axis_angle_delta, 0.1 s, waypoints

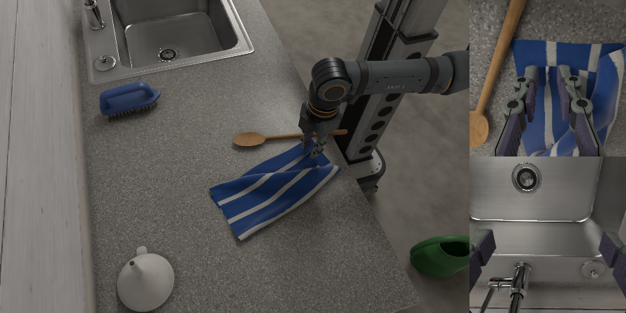R 641 -216 160, 0 0 -100, 0 100 0, 106. L 375 382 33, -1 0 -100, -31 95 0, 21. Camera 692 818 765, -15 -53 -84, -96 28 0

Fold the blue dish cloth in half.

right position: 0.0 0.0 0.0; rotation: 0.36 -0.90 -0.25 0.1; gripper: 10.6
left position: 0.0 -0.1 -1.0; rotation: 0.29 -0.11 -0.95 0.2
